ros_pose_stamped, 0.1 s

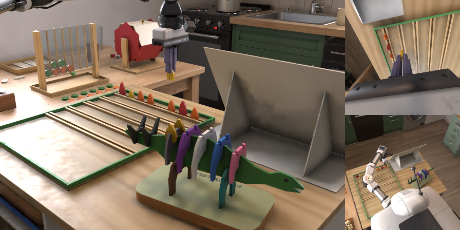R 838 -155 188, 0 0 -100, -100 4 0, 5. Base. Camera -56 -838 487, 74 56 -37, 60 -80 0
pose: {position: {x: 0.8379, y: -0.1555, z: 0.1881}, orientation: {x: -0.692, y: 0.722, z: 0.002, w: 0.001}}
gripper: {position: 0.0047}
base: {forward: 0.0000, left: 0.0000, turn_left: 0.000}

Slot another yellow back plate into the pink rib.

pose: {position: {x: 0.8023, y: -0.2012, z: 0.2051}, orientation: {x: -0.698, y: 0.716, z: 0.002, w: 0.001}}
gripper: {position: 0.0000}
base: {forward: -0.0001, left: -0.0001, turn_left: 0.000}
